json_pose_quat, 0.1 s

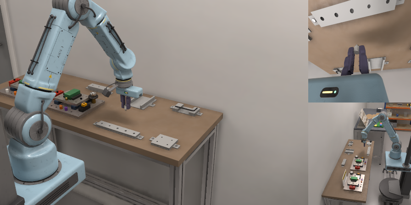R 482 -77 89, 0 0 -100, 0 100 0, 12. Base. Camera -610 -850 743, 78 45 -43, 50 -87 0
{"arm": {"position": [0.482, -0.077, 0.089], "rotation": [0.001, -0.001, -1.000, 0.001], "gripper": 0.012}, "base": [0.000, 0.000, 0.000]}

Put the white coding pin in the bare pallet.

{"arm": {"position": [0.475, -0.029, 0.090], "rotation": [0.001, 0.000, -1.000, 0.001], "gripper": 0.000}}
